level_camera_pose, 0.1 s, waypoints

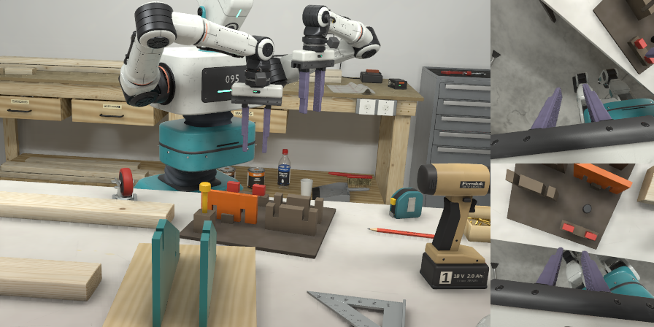R 39 401 1542, 0 100 0, -100 0 9, 40. L 200 324 1717, 0 100 0, -77 0 -64, 46. Base. Camera 553, 1 28 96, 100 -3 0
R510600635500600500400500509040 L550581679500600500423500436046 B500500500

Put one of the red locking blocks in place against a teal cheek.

B500500423
